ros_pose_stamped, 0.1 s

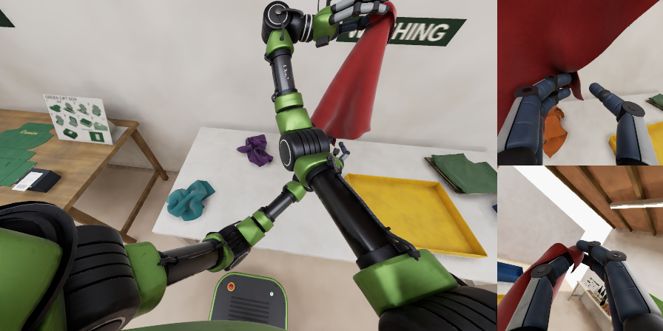R 650 -205 779, -39 -82 41, -58 57 59, 0, tips 0 -4 146, 12 3 147, -12 4 147. L 669 -278 351, 96 -27 6, -27 -96 0, 27, tips 0 22 146, 12 -21 147, -12 -21 146. Base. Head 8 52. Camera 110 10 862, 61 9 -79, 14 -99 0
right_pose: {position: {x: 0.6495, y: -0.2049, z: 0.7787}, orientation: {x: 0.430, y: -0.333, z: 0.178, w: 0.820}}
right_gripper: {position: 0.0000}
right_thumb: {thumb_x: 0.0000, thumb_y: -0.0044, thumb_z: 0.1456}
right_index: {index_x: 0.0115, index_y: 0.0030, index_z: 0.1473}
right_middle: {middle_x: -0.0115, middle_y: 0.0039, middle_z: 0.1474}
left_pose: {position: {x: 0.6694, y: -0.2778, z: 0.3512}, orientation: {x: 0.680, y: -0.093, z: 0.720, w: 0.102}}
left_gripper: {position: 0.0266}
left_thumb: {thumb_x: 0.0000, thumb_y: 0.0225, thumb_z: 0.1456}
left_index: {index_x: 0.0115, index_y: -0.0213, index_z: 0.1466}
left_middle: {middle_x: -0.0115, middle_y: -0.0212, middle_z: 0.1462}
base: {forward: 0.0000, left: 0.0000, turn_left: 0.000}
head: {pan: 0.140, tilt: 0.907}

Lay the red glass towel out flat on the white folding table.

right_pose: {position: {x: 0.6495, y: -0.2048, z: 0.7788}, orientation: {x: 0.430, y: -0.333, z: 0.178, w: 0.820}}
right_gripper: {position: 0.0002}
right_thumb: {thumb_x: 0.0000, thumb_y: 0.0093, thumb_z: 0.1389}
right_index: {index_x: 0.0115, index_y: -0.0082, index_z: 0.1419}
right_middle: {middle_x: -0.0115, middle_y: -0.0086, middle_z: 0.1415}
left_pose: {position: {x: 0.6678, y: -0.2790, z: 0.3501}, orientation: {x: 0.671, y: -0.088, z: 0.725, w: 0.125}}
left_gripper: {position: 0.0269}
left_thumb: {thumb_x: 0.0000, thumb_y: 0.0224, thumb_z: 0.1455}
left_index: {index_x: 0.0115, index_y: -0.0214, index_z: 0.1466}
left_middle: {middle_x: -0.0115, middle_y: -0.0219, middle_z: 0.1464}
base: {forward: 0.0002, left: 0.0001, turn_left: 0.000}
